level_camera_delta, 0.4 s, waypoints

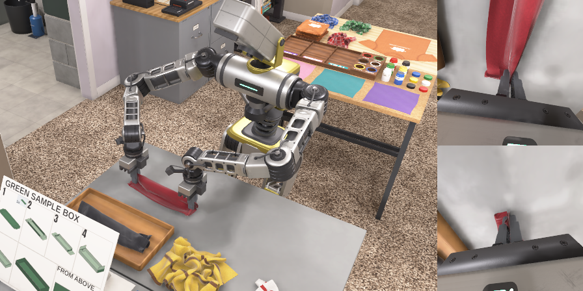R -256 1116 1278, 0 100 0, 52 0 86, 4. L -38 1116 1151, 0 100 0, 52 0 86, 5. Base. Camera 1952, 3 59 80, 100 -5 0

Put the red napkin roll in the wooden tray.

R492423492500500500500 L496422489500500500499 B500500500
